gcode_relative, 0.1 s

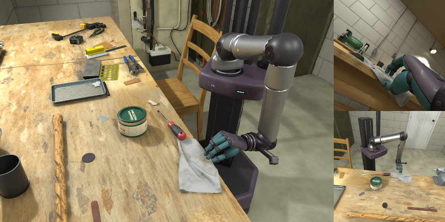R 484 71 805, 62 -63 -47, 33 -33 88, 21, tips 15 29 124, 23 65 125, 6 65 125, -10 41 66, -22 39 59. Camera 1119 196 1439, -74 -34 -57, -42 91 1

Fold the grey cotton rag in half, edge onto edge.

G91 G1 X-3.1 Y-2.0 Z1.5 A0.1 B-0.2 C0.2 S21.1
